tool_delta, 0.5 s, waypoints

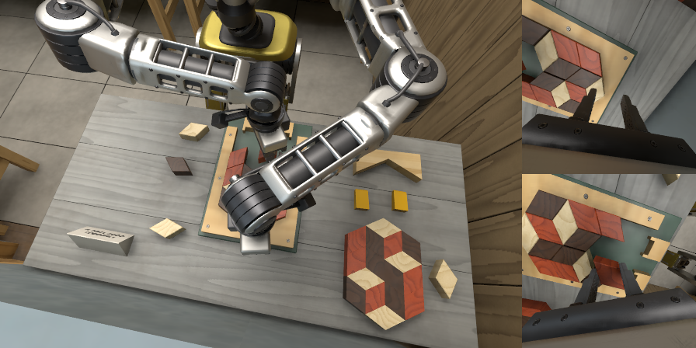R -2 555 272, 0 100 0, -34 0 94, 37. L -21 549 87, 0 100 0, 3 0 -100, 44. Base. Camera 641, -2 94 35, 100 2 0

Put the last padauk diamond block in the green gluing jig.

R500499523500500499463 L500500500 B500500500
